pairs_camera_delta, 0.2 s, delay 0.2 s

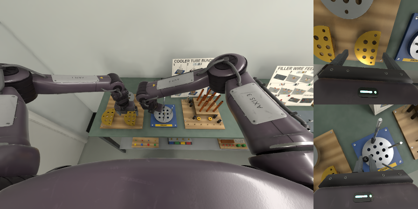R -6 24 705, 15 16 97, 93 30 -20, 17. L -191 63 711, 0 56 83, 100 1 -1, 106. Base. Head 0 56. Camera 1562, 0 -55 -83

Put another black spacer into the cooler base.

R: position x=+3 y=+0 z=+0 grip=-7 | L: position x=+0 y=+0 z=+0 | base forward=+0 left=+0 turn_left=+0.0
